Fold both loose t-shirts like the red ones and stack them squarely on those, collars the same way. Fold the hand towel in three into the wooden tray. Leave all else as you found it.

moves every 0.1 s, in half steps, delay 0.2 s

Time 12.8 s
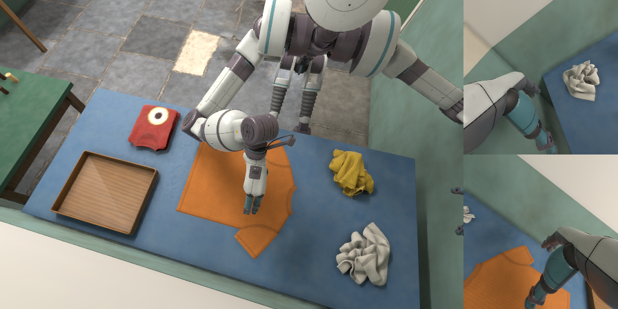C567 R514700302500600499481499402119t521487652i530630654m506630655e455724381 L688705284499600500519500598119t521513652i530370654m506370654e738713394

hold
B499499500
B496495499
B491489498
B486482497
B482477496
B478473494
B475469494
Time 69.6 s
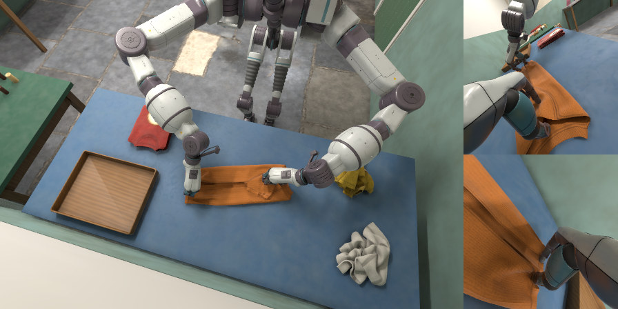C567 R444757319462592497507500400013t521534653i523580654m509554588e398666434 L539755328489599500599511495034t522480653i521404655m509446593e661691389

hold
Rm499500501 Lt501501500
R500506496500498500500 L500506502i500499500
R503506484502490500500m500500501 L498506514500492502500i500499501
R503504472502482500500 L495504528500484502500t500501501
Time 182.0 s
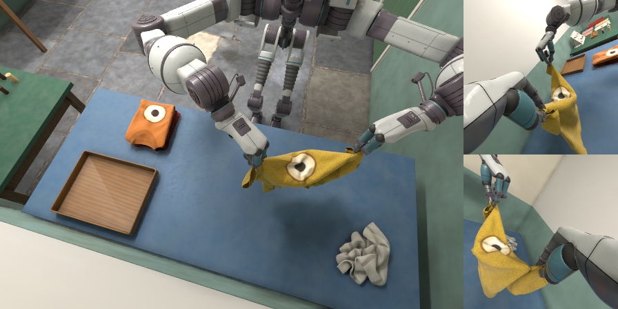C567 R509658313516595474561470426000t513550651i526562654m509555579e421651433 L589657320474595483586531540000t522452652i528433654m509444579e700660407

R444488490496506500500e483498519 L463492455494496502500
R444490490496506500500e483494521 L462496453492496502500
R444492490494506500500 L460498453492496500500e467488471
R444498490494508502500 L462502453492494500500
R444498488494508504500 L460498453492494500500
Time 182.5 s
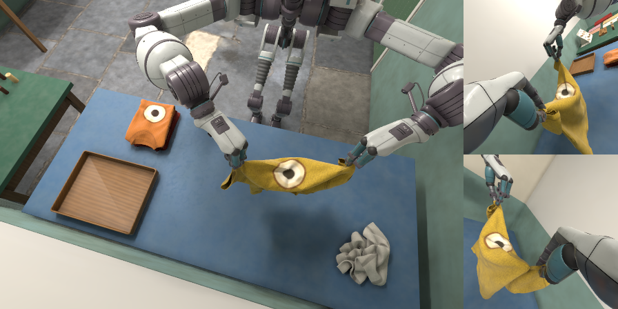C567 R495655310514594469557467425000t513550651i526562654m509555579e417651438 L579655308473594477584534542000t522451652i528433654m509444579e691658398

R446504486496508506500 L462504453492494498500
R446502484496510506500 L462504451492494498500
R446502484494510506500 L464504451492494498500
R448504484494510506500 L464504453492496498500
R448504484494508506500 L463502455492496498500e463492477
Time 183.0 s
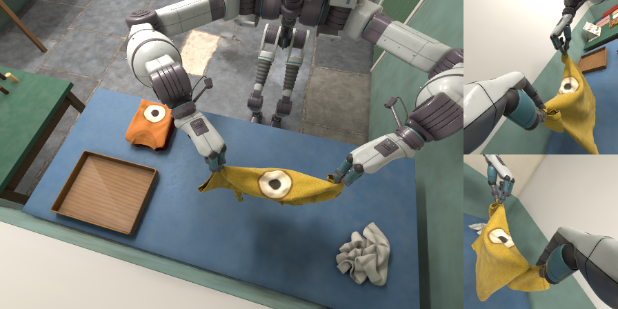C567 R481655307508593464553465422000t513550651i526562654m509555579e414652442 L569655295476593471583535544000t522451652i528433654m509444579e681657390

R450504484496508506500 L463504455492494498500e463490477
R450506484496508506500 L465504455492494500500e463494477
R452504484494508504500 L467502457492496500500e465496479
R454506484494508504500 L469504459494496498500e461492479
R456504485496508504500 L469502461494496498500
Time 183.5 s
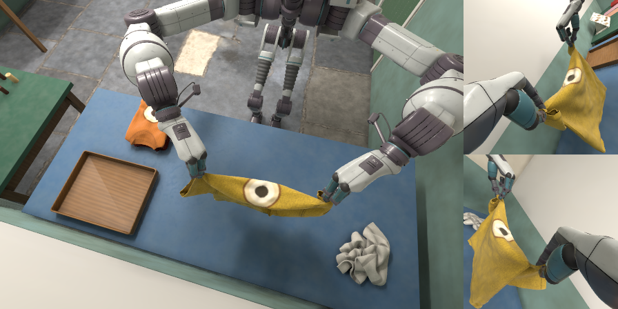C567 R468656302502592460549464420000t513550651i526562654m509555579e412652444 L560656283478591465581536545000t522451652i528433654m509444579e671655384

R458506487496508506500 L469504463494494498500
R462502487496508506500 L471502465494496500500
R466502491496506504500 L477502469494496500500
R478502493498504502500e498498504 L487502482
Re498494506 L494500492
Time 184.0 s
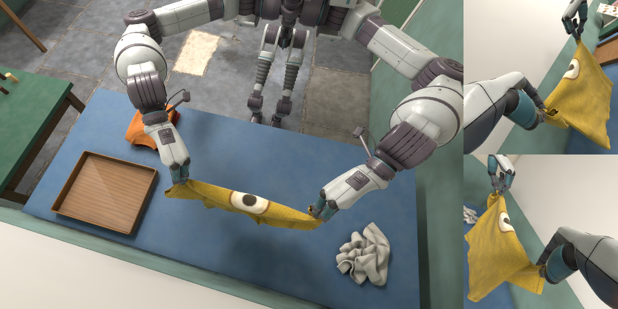C567 R457657298495590456545463419000t513550651i526562654m509555579e412653444 L553657273481590461581537546000t522451652i528433654m509444579e661654379

hold
hold
hold
hold
hold
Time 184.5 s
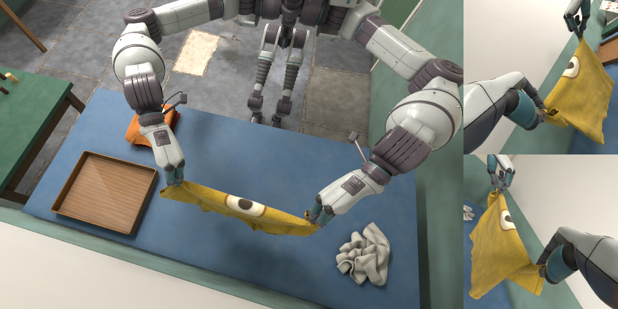C567 R455657298495589456544462418000t513550651i526562654m509555579e411653445 L552657271481590460580538547000t522451652i528433654m509444579e660654379

R498500500
hold
hold
hold
hold
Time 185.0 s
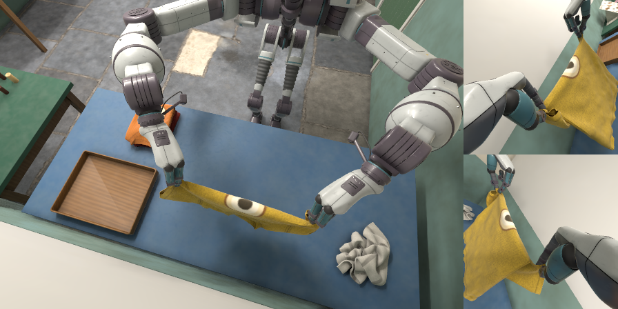C567 R455657298494590456544462418000t513550651i526562654m509555579e411653445 L551657271481590460580538547000t522451652i528433654m509444579e660654379

hold
hold
hold
hold
hold
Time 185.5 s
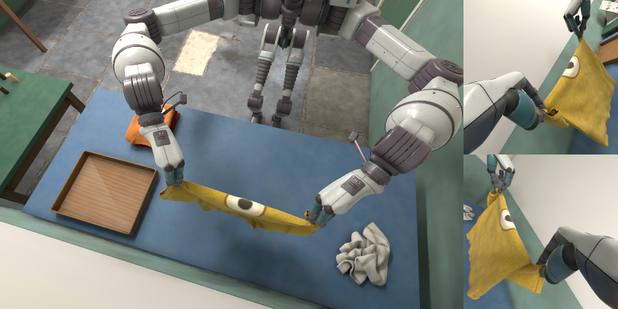C567 R455657298494590456544462418000t513550651i526562654m509555579e411653445 L551657271481590460580538547000t522451652i528433654m509444579e660654379

hold
hold
hold
hold
hold
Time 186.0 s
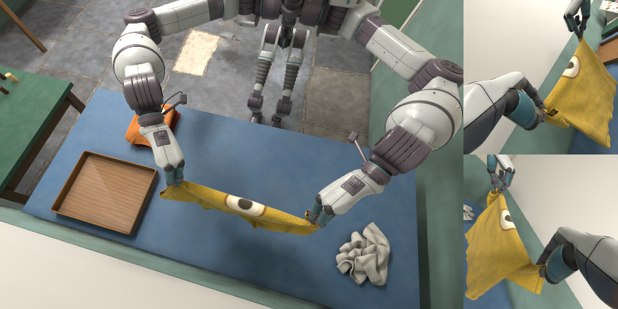C567 R455657298494590456544462418000t513550651i526562654m509555579e411653445 L551657271481590460580538547000t522451652i528433654m509444579e660654379

hold
hold
hold
hold
hold
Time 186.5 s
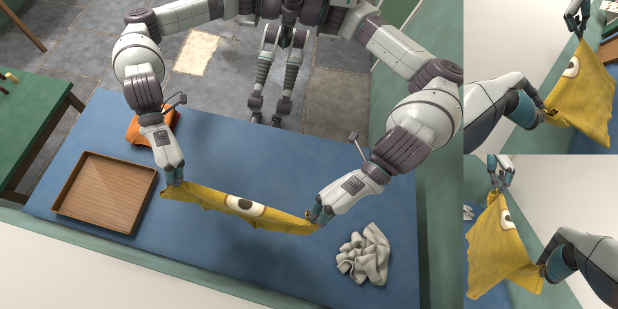C567 R455657298494590456544462418000t513550651i526562654m509555579e411653445 L551657271481590460580538547000t522451652i528433654m509444579e660654379

R496510488498502502500 L496508488498500498500
R495518476498502504500 L493516476496500498500
R491526466498502506500 L489524466494498496500
R489524460498502506500 L489526460494498496500
R489524460496502506500 L487526462494500496500
R491524464496504506500 L489524462494500498500e476506491
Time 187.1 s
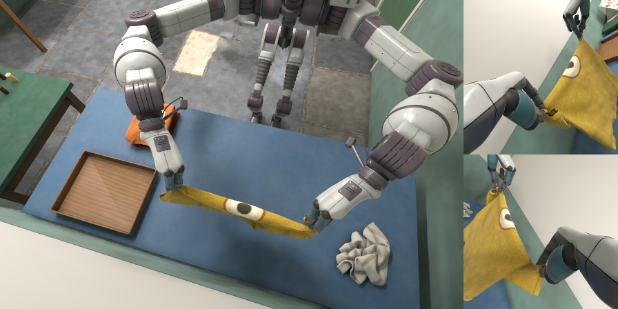C567 R453661293492589455544463418000t513551651i526562654m509555579e414654441 L550660266483589457581537546000t522451652i528433654m509444579e656656376

R493526468496504508500e515504480 L491524466492498498500
R493528472496504508500e510502488 L491526472492498496500
R495526480496502506500 L493528480492500496500
R496538490498502506500 L496536490
R500540498500500504500 L500538498496504498500
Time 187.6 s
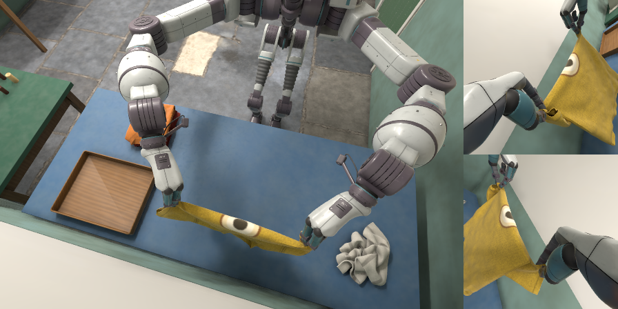C567 R451667284486587452544463418000t513551651i526562654m509555579e417656437 L547667257486587452581537545000t522451652i528433654m509444579e650657374

R502542508500498502500 L504542508498508496500
R503546516502496502500 L506546514500508496500
R503548520502496502500 L507548520502508498500
R505546522504496500500e485512518 L507550522504510498500
R505546524506496500500 L509546522504512498500
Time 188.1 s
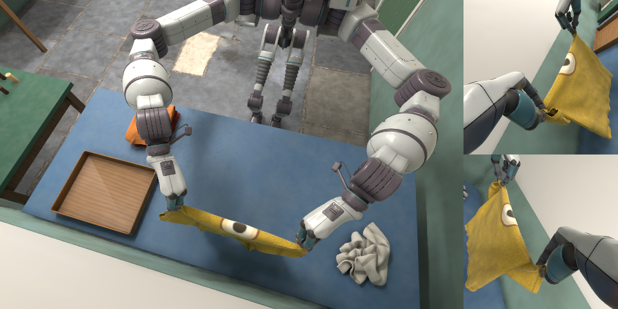C567 R451678285484587453546464419000t513551651i526562654m509555579e415662439 L548677258486586452584536540000t522451652i528433654m509444579e653663375

R507542526506494498500 L509542526504514498500
R507542530506492496500 L513542528504516500500
R505538532506492496500 L511540532506516500500
R509536536508490496500 L511538534506516500500
R509536538508492496500 L513536536506518500500
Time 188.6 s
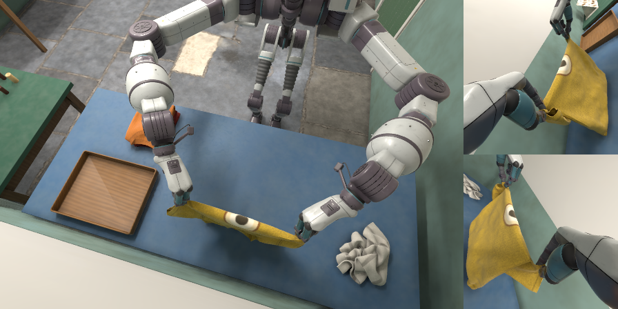C567 R453689292487589455550467420000t513551651i526562654m509555579e411666444 L550689265482588456589534531000t522451652i528433654m509444579e659671377

R509534540508492494500 L515536541508518500500e524520511
R511536542508492494500e483512523 L513536542508518500500
R511536544508490496500e483510525 L515534543506516498500
R511532544508490496500e483506527 L513534544506518498500
R511534544510492494500 L515534545506518500500
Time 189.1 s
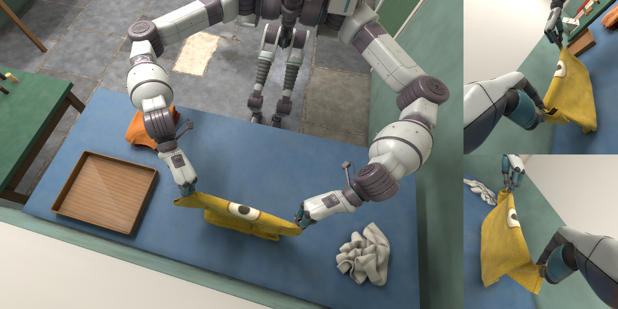C567 R455699302493592461554470422000t513551651i526562654m509555579e407669450 L553698275476590463593532519000t522451651i528433654m509444579e665676380

R511536544508492494500 L515538545508518500500
R511536542508492496500 L515538543508518500500
R511538542508492496500 L513538540508518500500
R511536538508492498500 L513538538506516500500
R511538538508492498500 L513538538506516498500
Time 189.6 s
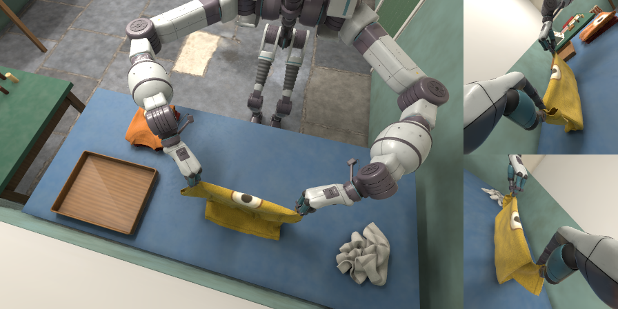C567 R459708314499594466559474424000t513550651i526562654m509555579e403673457 L556708286472591471595531506000t522451651i528433654m509444579e670683384

R509538538506492498500 L513538538506516498500e514512510
R509538540506494498500 L511540538506516498500
R509538540506494498500 L511538538506516500500
R511538538506492498500e491508520 L513538538506516500500
R511536536506492498500 L513538536506516500500
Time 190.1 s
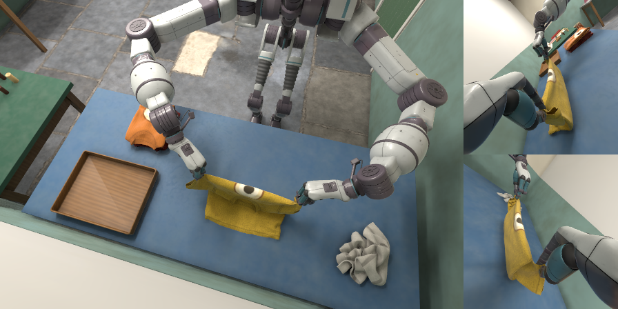C567 R461718324502596471564477426000t513550651i526562654m509555579e400677463 L559717296469593479595530494000t522451651i528433654m509444579e674688387

R511536536508494498500 L513536536506516498500
R509538538508494498500 L511536536506514498500
R509536538506494498500i504480491 L511534536506514498500
R509534536506494498500 L511536536506514500500
R509534536506494498500 L511536536506514500500
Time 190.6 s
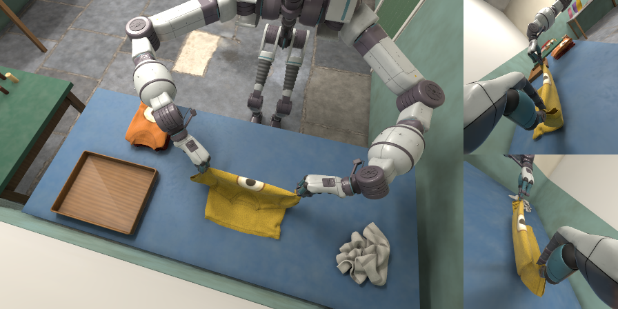C567 R464727334504597477568480429000t513550651i526561654m509555579e398680468 L562727306467594487594531483000t522451651i528433654m509444579e677693389

R511534536506492498500 L511536536506514500500e506512506
R509534534506494498500 L511532534504516498500e506508506
R509534534506494498500 L511532532504516498500e504508504
R509532534506494498500e493502518 L509534532504514498500
R509530534506494498500 L509532532504514498500
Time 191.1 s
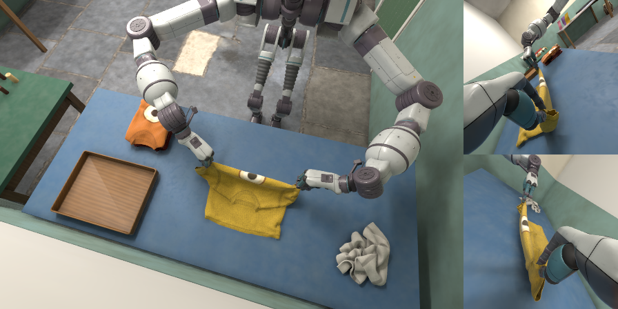C567 R467736343507598481571482432000t512550651i526561654m509555579e397683472 L565735316467594495591531472000t522451651i528433654m509444579e679696391

R509528532506496498500 L509528532504514498500
R509530532506496498500 L509528532504514498500
R509530530504496498500 L509530532504512500500
R509528530504496498500 L509528530502512500500
R507526528506496498500 L509526528502512498500
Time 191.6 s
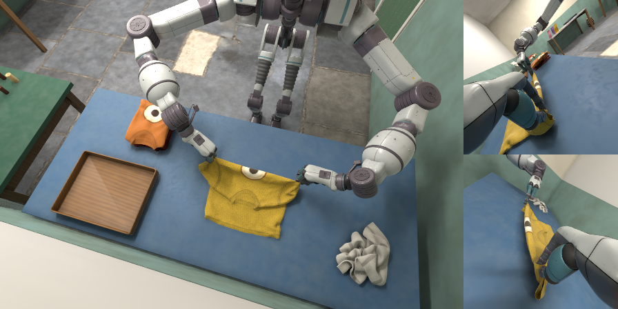C567 R469744352509599486574484434000t512550651i526561654m509555579e395684476 L567743324467595501587531463000t522451651i528433654m509444579e680699393

R507526528506496498500 L507526526504512498500
R507526526504494498500 L507526526504512498500
R507522524504496498500 L507522524502510498500e502502502
R505512516 L505514516e502498500
R502504508 L502504506502502500500e498500498
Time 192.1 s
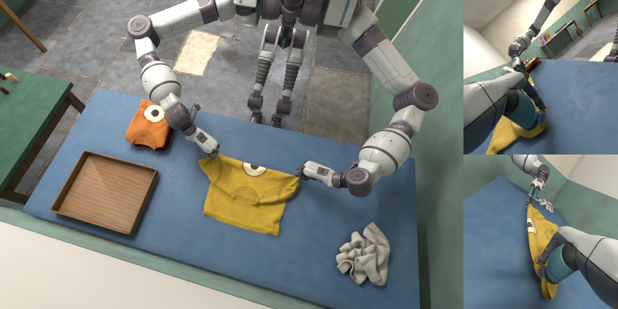C567 R471751359511599490576485437000t512550651i526561654m509555579e395687479 L569750331468595506583531454000t522451651i528433654m509444579e680702395

Le498500498
hold
hold
hold
R500500500
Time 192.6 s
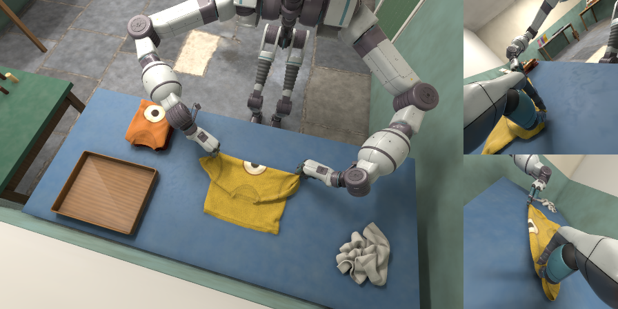C567 R471752360511599491576486437000t512550651i526561654m509555579e395687480 L570751333469595508583531453000t522451651i528433654m509444579e680701394

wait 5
R498502500t511519493i504481491 L502502500t502481493i500518492
R498504500t510513497i502489495m500499504 L504504500t501488496i499511495m500501504
R498506502t509500501i499504500m500498509 L504506500t500502501i497497500m500502509
R498504502t509497502i499508501m500500509 L502506498t501506502i498494501m500500510
R496504502t510492502i498512501m500500508 L502506498t502511502i498490501m500500508
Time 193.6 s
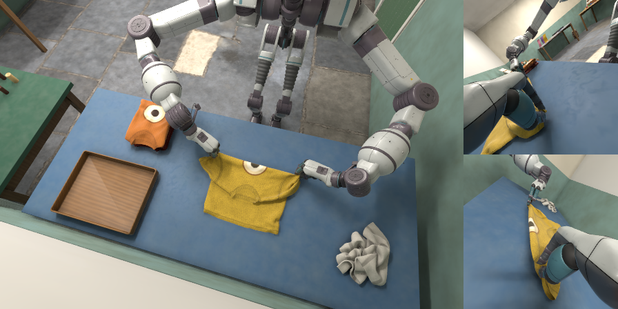C567 R471752360511599491576486437000t512551651i525563654m509554583e395687480 L570752333469595508583531453000t520451651i526432654m509445583e681702395

R496504500t509488502i498514501m500501507 L504504500t501514501i497487501m500500506
Rt504486501i498514500 Lt500513500i498488500
Rt500488500i498511500 Lt500509500i499491500
Rt498491500i499508500 Lm500500501
Lt500502500
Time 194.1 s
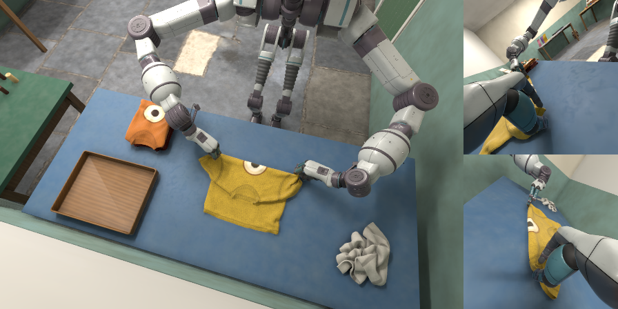C567 R470753360511599491576486437013t523535653i523581655m509555593e395688480 L571753333469595508583531453016t521468653i523416655m509446592e681702395

Rt499498500
hold
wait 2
R496482500e498484500 L506472498
R494466502 L512442496
R490450502 L516428495
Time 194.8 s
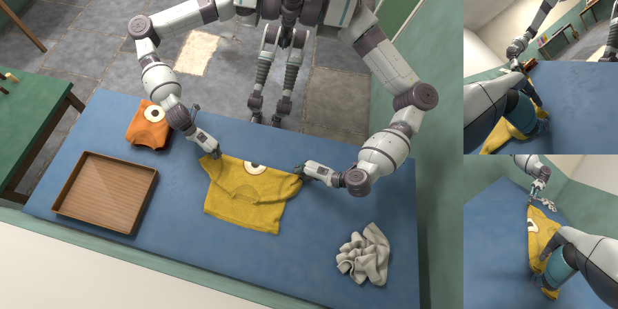C567 R470753360511599491576486437019t522531653i522586655m509555593e394687480 L571753333469595508583531453019t521469653i523414655m509446593e681701395

R492452504 L512438498
R492454500 L504458496502490498500
R494462500 L496474496504480494500e516478507
R496470496502506500500 L488484492504474492500i500501500e516478507
R502476492504512500500i500499500 L482484489504472492500
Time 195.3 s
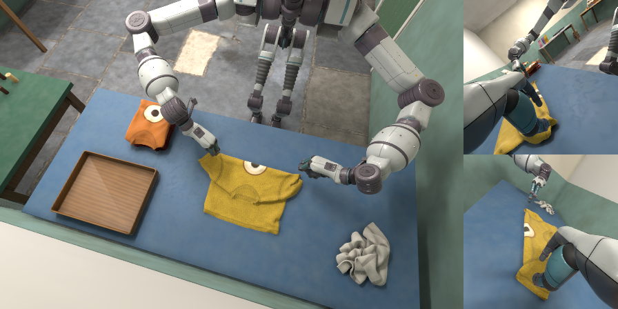C567 R468742361511599491576486437019t522531653i522586655m509555593e393683482 L573739332469595507585531457019t521469653i523414655m509446593e684696396

R507484482506516498500 L476488485504470492500
R511484472506518498500 L471486481504468492500
R515486462506520498500 L467490477504468492500t500499500
R517486457504520500500t500501500 L463490475502468492500
R518488453504520500500e513486456 L459492473502468492500e486480486
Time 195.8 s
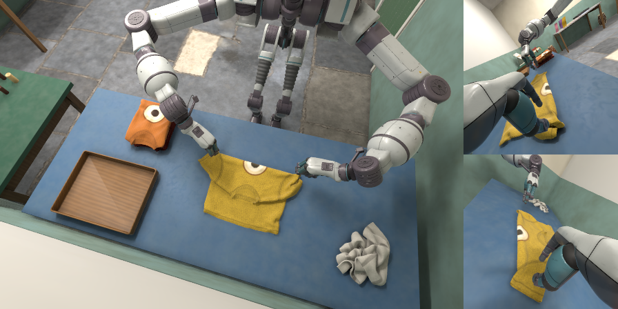C567 R470736357511599494568488427019t522531653i523585655m509555593e395680477 L568735328476597505595525482019t521469653i523415655m509446593e684692395

R520490451504520500500e516484452 L457494475504468492500e481480481
R520494449504520500500 L457494473504468492500e481478481
R518496451504520500500 L459496475502468492500
R515498456506518498500 L461498477502468492500
R513498460506518498500 L463500481504468494500
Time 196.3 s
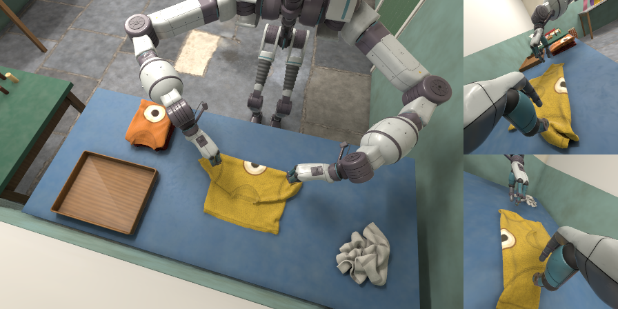C567 R474734345511599497554491416018t522531653i523585655m509555593e399678465 L558733321482598503598517510018t521469653i523415655m509446593e679687390

R511502464504520498500 L463504481506468494500
R511506466504520498500 L463506483508468496500
R509512468504518498500 L463510483508470496500e471484479
R509512470504516496500 L462512485508470496500e473484481
R507514472504518498500 L464514485508472496500e471488481
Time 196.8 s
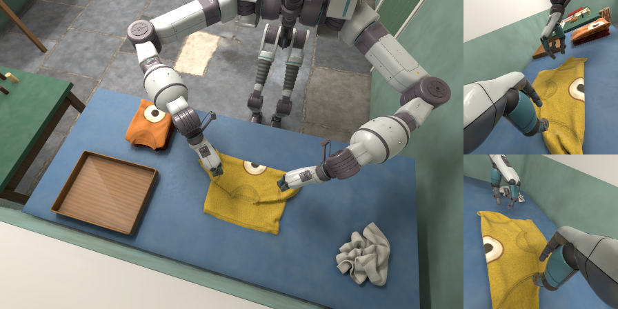C567 R478734335513599500539495408018t522531653i523585655m509555593e403678457 L549734316486599505592511538018t521469653i523415655m509446593e673683385

R507516474504518498500 L466514485508472496500e469492481
R507514474504516498500 L466514487508474496500
R505514476502514498500 L468514487506476496500
R509512476502514498500 L470512487506478496500
R505510478502512498500e513496480 L474510489506480498500
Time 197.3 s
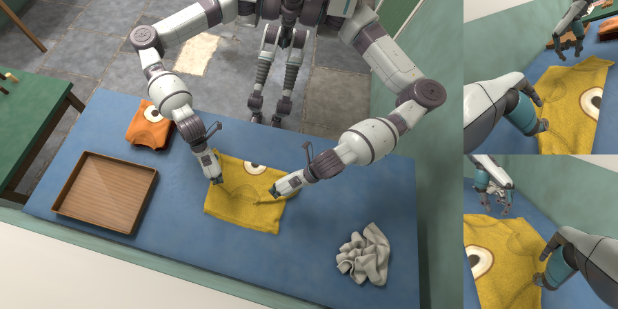C567 R479738328516599503525499403018t522531653i523585655m509555593e407679451 L540738313488599511580503559018t521469653i523415655m509446593e665681380

R504504486502508498500 L484506493502486498500
hold
L500500500
hold
R500502500 L500500500500500502500i500501500
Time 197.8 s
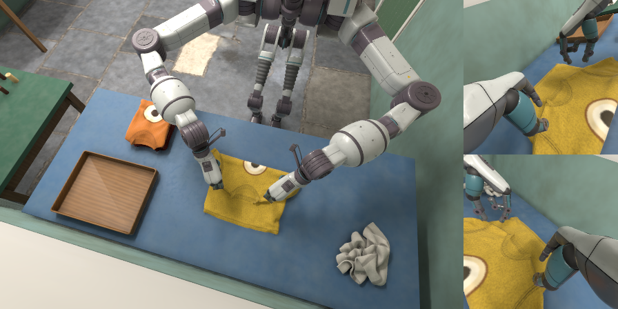C567 R481740325517598503518500402018t522531653i523585655m509555593e408678448 L536739311488599512573500569018t521469653i523415655m509446593e661681378

R498506498500508500500 L500504498500492502500t500497500i500503500m500500499
R500508498498514498500i500499500 L502508498502484502500t500499500i500501500m499500500
R500510498498520498500 L500510496500478502500m499500500
R500512500498522498500 L502512496500476504500m500500501
R498512498498524498500 L502512494500474504500e506500502
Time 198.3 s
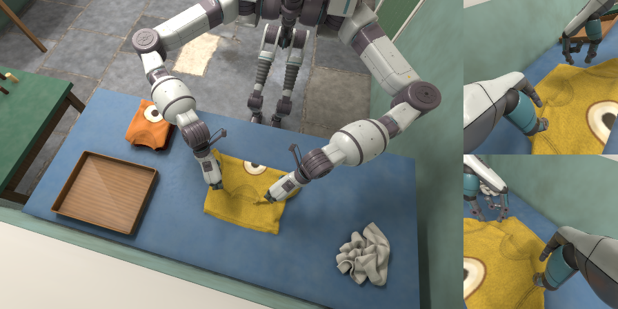C567 R481741324518598501512499401018t522531653i523585655m509555593e408679448 L536740311486598512567500574015t522467653i523417655m508446592e662681379

R498514498498524496500t500501500i500499500 L502514494500472504500
R500514498498526496500 L500512494500470504500
R500514498498526498500e502506498 L502514494500470504500
R500514496498526498500e502506498 L502514494500470502500i500501500
R500512496498526498500i500499500e506508492 L502514494498470502500
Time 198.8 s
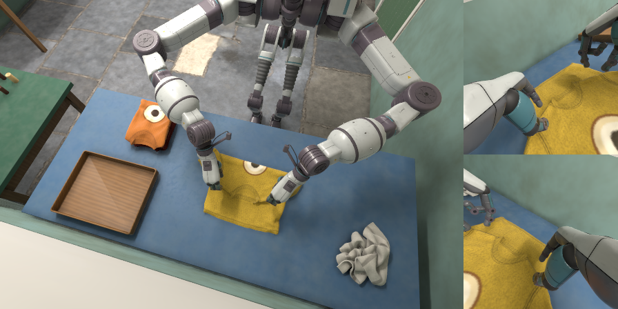C567 R480744324521598496490498401017t522532653i523584655m509555593e408682449 L536743309480598508547502588016t522467653i523416655m509446593e663683379

R500514498498526498500e506514494 L500514494498470504500
R500514498498526498500e506514494 L500514496500472504500t500499500
R500514498498524498500e506514494 L500512496500474502500t500497499i500503499m500500499
R500514498498522498500t500501500e506512492 L500512496500474502500t500499500i500501500
R500510498498522498500 L500512496500476502500
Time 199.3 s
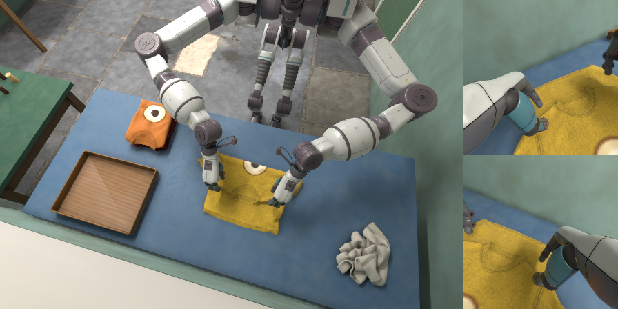C567 R480747323522597489467497406016t522532653i523583655m509555593e409685448 L536747307475597503523503597015t522467653i523417655m509446593e661686379

R500512498498520498500 L500514496500480502500i500499501
R500514498 L500514496500488500500m500500501
R500520500 L500518500
R500522500 L500520500500498500500e498504500
R500520500 L500522500e502504502
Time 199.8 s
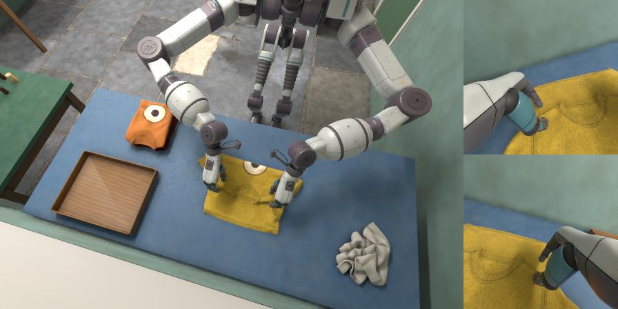C567 R480750322522596485454496411015t522533653i523583655m509555593e411688446 L536750306474596499507503600015t522466653i523417655m509446593e659690379

R500518500 L502520500
R500518500 L502520502
R500514500 L500512500
hold
hold
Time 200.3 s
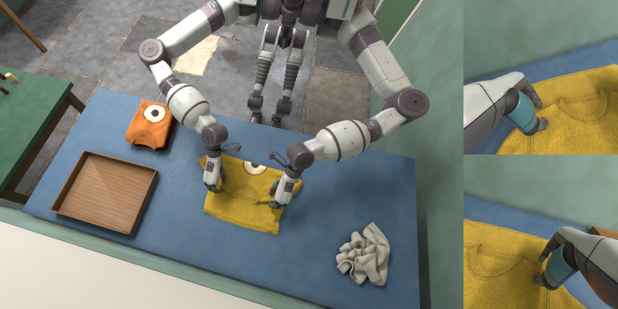C567 R480755322522596485454496411015t522533653i523583655m509555593e411690446 L536755306474596499506503600014t522466653i523417655m509446593e659691379

Lt500501500
hold
R500502502 L500502502
R502502504t499502500i500498500 L500502504t500499500i500503499
R502500506i500497500m500500499 L500502506i500504499
R504500506t500506499i501493499m500500498 L500502506t500494499i501508498m500500498
R502500506t500502500i500497500m499500500 L500502506t499499500i500502500m500500499
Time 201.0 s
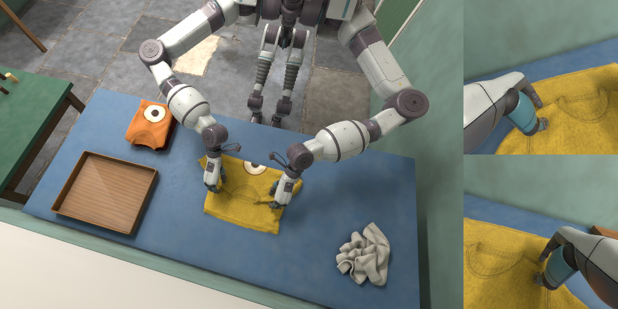C567 R480756322522596485454496411014t522534653i523582655m509555593e411690447 L536755307474596499506503600013t522466653i523419655m509446593e659692379

R502500504t500504500i501497500m500500501 L500502506t499497501i500502501
R502500504i500498500 L502500506i500501501m500500501
R504500504t500503500i501496500 L502500506t500498501i500503501
R504500504t499504500i500496500 L502502506t500499500i500502500
R504500504t500503499i500497499m500500499 L500502506t500491498i501509498m500500498
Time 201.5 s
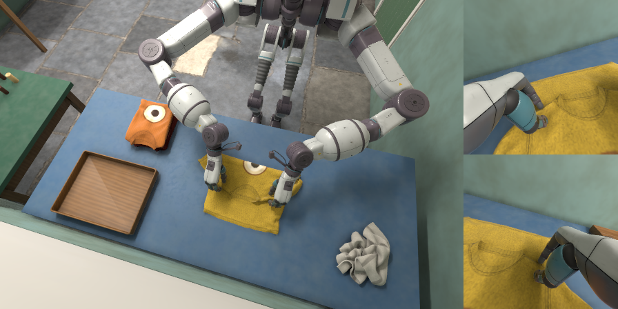C567 R481756324522596485454496411006t522539653i524576655m509555593e411690447 L536755308474596499506503600005t522460653i524423655m509446592e660692380

R504500506t501512496i502488496m500500496 L500502506t501482495i503518494m500501496
R502500506t502520493i503480492 L500502506t502478492i504523491
Rt502521493i504480492m500499496 Li503517493m500500496
Rm500500496 Lt502485494i503515494m500500496
Rm500500496 L500500500t502484494i503516493m500500496
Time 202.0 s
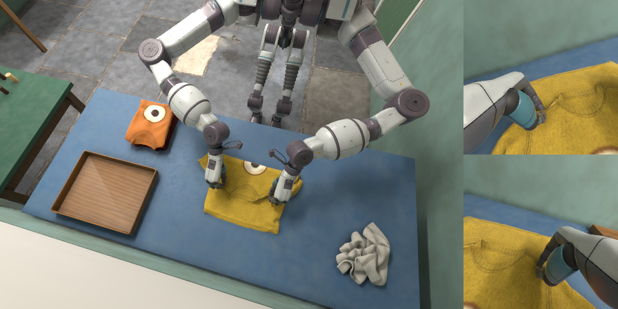C567 R482756325522596485454496411000t522550650i525565652m509555590e410691448 L536756310474596499506503600000t522452651i525432653m509447589e660692380

Rm500500496 Lt502482494i503518493m500500496
Ri501485494m500500496 Lt502482493m500500496
Rt501515494m500500496 Lm500500496
Rm500500496 Lt502481493i504519492m500500496
Rt502516494i503484493m500500496 Lm500499497
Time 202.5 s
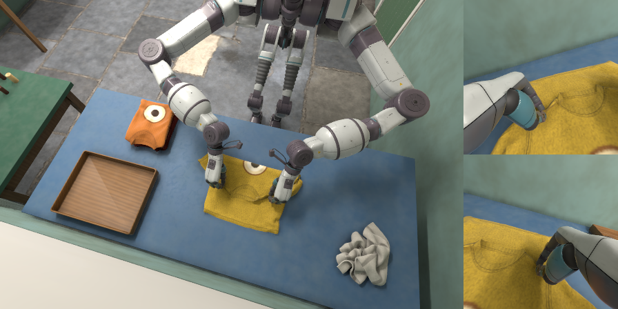C567 R482756325522596485454496411000t522551650i526565652m509555584e410691448 L536756310474596499506503600000t522452652i525432653m509446583e660692380

Rm500501497
Li501520492m500498499
hold
Lt500481492m500499499
Lt501479492i502520491
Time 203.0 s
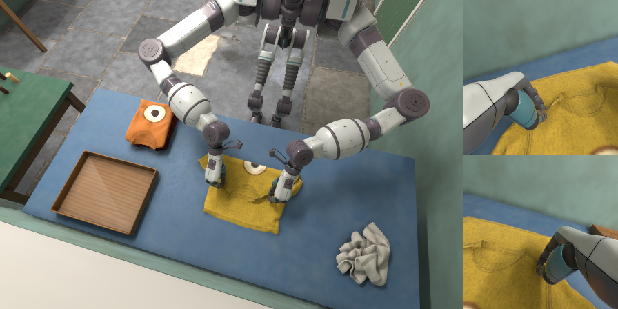C567 R482756325522596485454496411000t522551651i525565652m509556579e410691448 L536756310474596499506503600000t523452652i527433654m509444579e660692380

R502498500 L500498500
R502490502498500502500 L500490502496500500500
R502478506496500502500e494488506 L502478506494500502500i498520491
R502470508494500502500e492484508 L502470510494500502500
R504466510492500502500 L504466510492500502500
R502468510492500502500t500494503i499507503m500499514 L502466508492500502500e516486505
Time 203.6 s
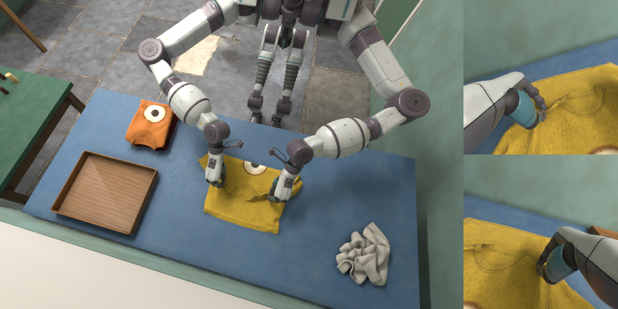C567 R482753326521596483454494411000t522551651i525565652m509556579e409689449 L537753310473596496506506600000t521450651i529433654m509444578e662691380

R502468510492500502500t500498503i499504503 L504468508492500504500e514486504
R502468508494500502500t500499502i499502502 L502468508494500502500
R504474508494500502500t500503501i500497501 L502474508494500502500
R502484504t501504499i501496499 L500484504
Rt501513496i502486495m500500497
